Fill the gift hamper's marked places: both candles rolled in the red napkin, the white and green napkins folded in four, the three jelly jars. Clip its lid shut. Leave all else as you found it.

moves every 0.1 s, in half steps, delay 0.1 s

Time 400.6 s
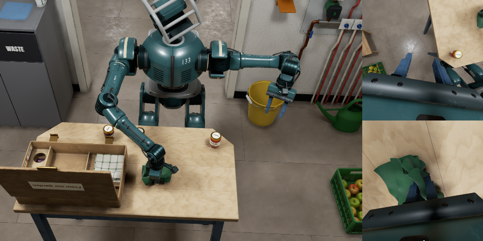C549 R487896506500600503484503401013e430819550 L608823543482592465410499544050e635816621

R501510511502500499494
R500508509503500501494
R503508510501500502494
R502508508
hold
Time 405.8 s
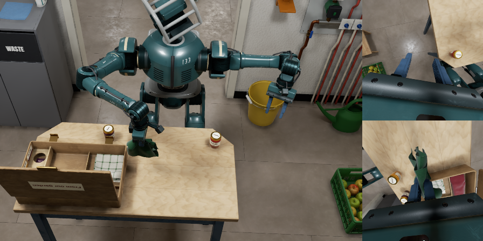C549 R469842515500600505488505401009e412792560 L608823543482592465410499544050e635816621

R447492503e463500520
R446490504e462500522
R446492504
R446494504
R449496502
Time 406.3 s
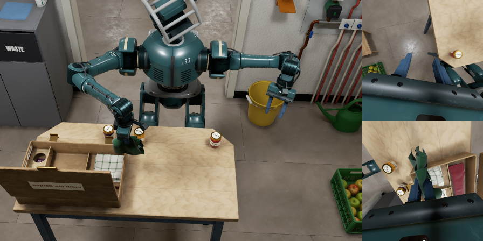C549 R454840517500600505488505401009e402792566 L608823543482592465410499544050e635816621

R449498502
R448502500
R446504501498500501500
R446504501e472502524
R447502503
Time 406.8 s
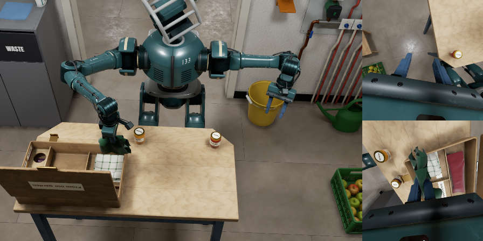C549 R440840517500600504488504401009e394795571 L608823543482592465410499544050e635816621

R448500505
R446500504
R446502504
R447504503500500500500
R447502503
